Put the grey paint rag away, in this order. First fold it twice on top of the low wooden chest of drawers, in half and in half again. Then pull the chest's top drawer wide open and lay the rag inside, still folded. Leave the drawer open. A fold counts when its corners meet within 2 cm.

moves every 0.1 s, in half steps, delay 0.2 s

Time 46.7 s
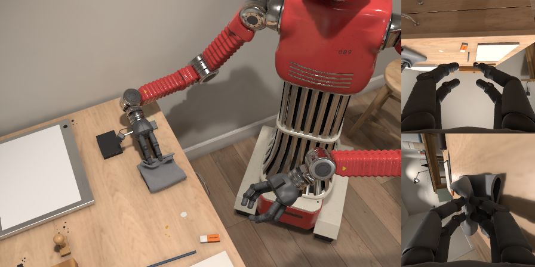C550 R453782461538542417482591538000t518493646i518509645m482510645r482493648e496763559 L531761397423557473533499406034t519525646i518475647m482475647r482525647e658723417

R500494503t500483500i500516502m500515501r500483498
R500494503t500482501i500521503m500519502r500481499
R500494503t500484501i500520502m500520502r500480500
R500494503t500494501i500509501m500508501r500491501
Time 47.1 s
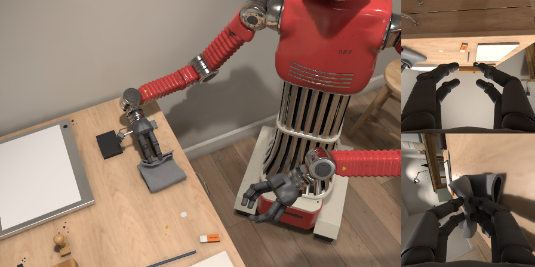C550 R453782462538542417482591538008t518486645i518510644m482512644r482488646e496763559 L531761397423557473533499406034t519525646i518475647m482475647r482525647e658723417

Rt500499500i500502500r500499500
R500494503t500501500m500498500
Rt500501500i500499500
R500494503m500499500
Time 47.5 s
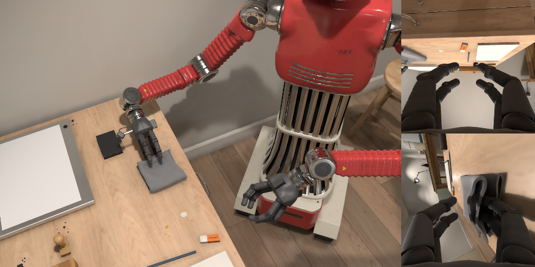C550 R452781462538542417482591538039t518472647i518528647m482528647r482472647e496763559 L531761397423557473533499406034t519525646i518475647m482475647r482525647e658723417

R500494503
R498494507
R488492529
R478488551e496492520
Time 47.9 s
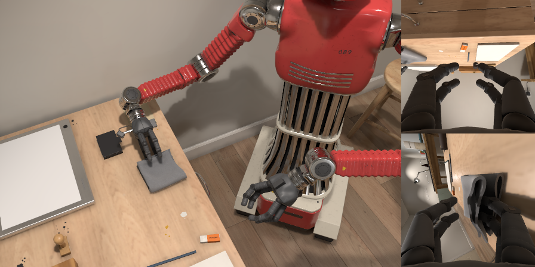C550 R452781462538542417482591538038t518473647i518527647m482527647r482473646e496763560 L531761397423557473533499406034t519525646i518475647m482475647r482525647e658723417

R474482559501500502500e492488525
R476476555507500502500e486482527
R486460533518500508500e475474529
R496450511529500512500e467466526
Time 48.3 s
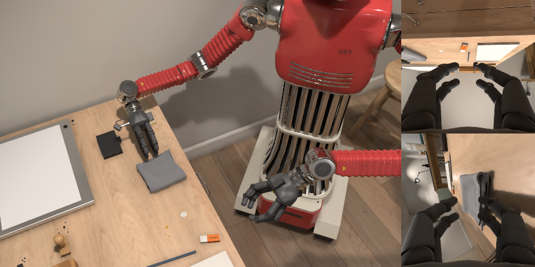C550 R448778472537543418482590539038t518473647i518527647m482527647r482473646e494760565 L531761397423557473533499406034t519525646i518475647m482475647r482525647e658723417

R507454496534500515500
R510470494534500515500
R512480495534500515500
R512484492534498515500
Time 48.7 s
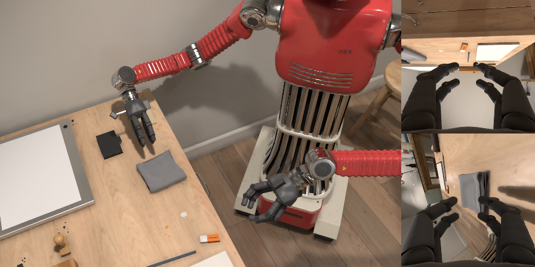C550 R447771475532562428474579556038t518473647i518527647m482527647r482473646e487753569 L531761397423557473533499406034t519525646i518475647m482475647r482525647e658723417

R512486492534498515500
R513486491534500515500
R513488491534500515500
R513488491534500515500
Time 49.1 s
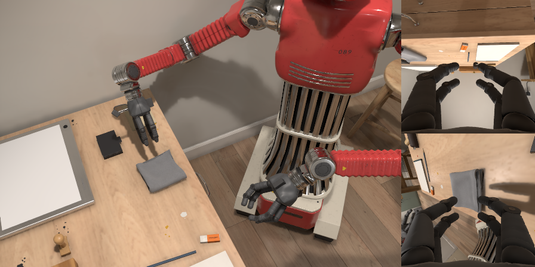C550 R449769474526579444467561572038t518473647i518527647m482527647r482473646e481746569 L531761397423557473533499406034t519525646i518475647m482475647r482525647e658723417

R513488491534500515500e460458468
R515490493530500514500
R507492496519500510500
R503494500
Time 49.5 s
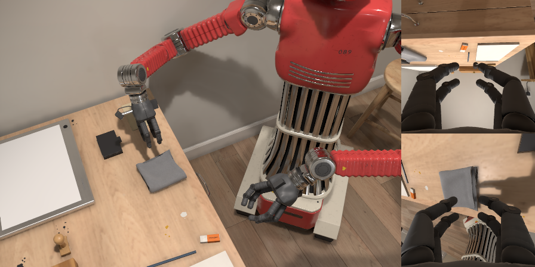C550 R452767472514594469461534585038t518473647i518527647m482527647r482473646e470735563 L531761397423557473533499406034t519525646i518475647m482475647r482525647e658723417

hold
hold
R520522483502498512500
R538548468502498524500
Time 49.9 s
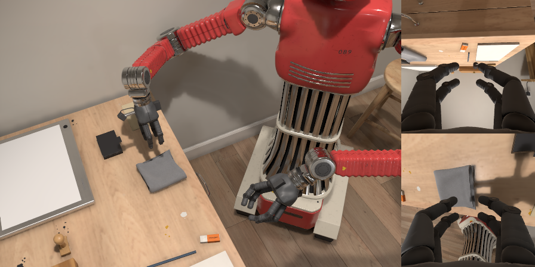C550 R452767472511596474460528587038t518473647i518527647m482527647r482473646e469734562 L531761397423557473533499406034t519525646i518475647m482475647r482525647e658723417

R547558463502498527500
R541552468501498526500
R526544481500498516500
R510534494
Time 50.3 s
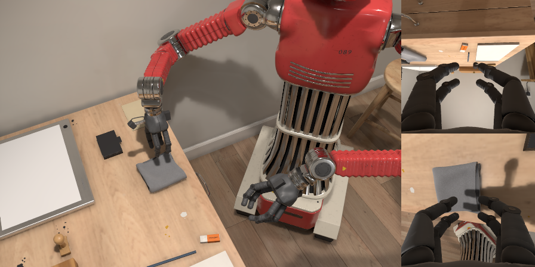C550 R458775467499597476456521587038t518473647i518527647m482527647r482473646e470737560 L531762397423557473533499406034t519525646i518475647m482475647r482525647e658723417

R501528502
R501524504e511514504
R501522504
R500516503
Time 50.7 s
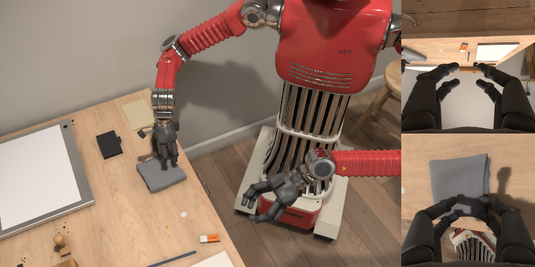C550 R461784464493597476454518587038t518473647i518527647m482527647r482473646e473741559 L531761397423557473533499406034t519525646i518475647m482475647r482525647e658723417

hold
hold
Rm500502501
R502500499m500503501
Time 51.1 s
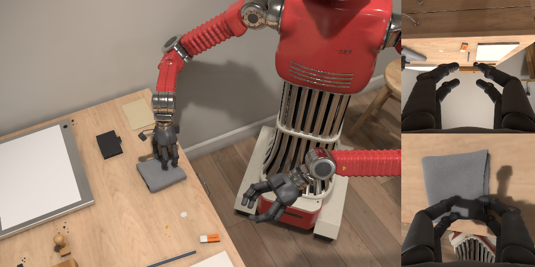C550 R461786464492597476454518587037t518473647i518527647m482525646r482473646e473742559 L531761397423557473533499406034t519525646i518475647m482475647r482525647e658723417

R502488499
R498472501m500503502
R491456505502500496500
R478444511505502488500m500502501
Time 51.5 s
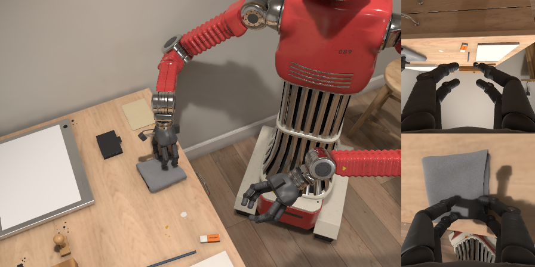C550 R461786464493597477454517587038t518473647i518527647m482526646r482473646e473741559 L531761397423557473533499406034t519525646i518475647m482475647r482525647e658723417

R463434518509504479500m500499500
R456432522510504475500m500499499
R470454515508504482500
R488480505m500499499
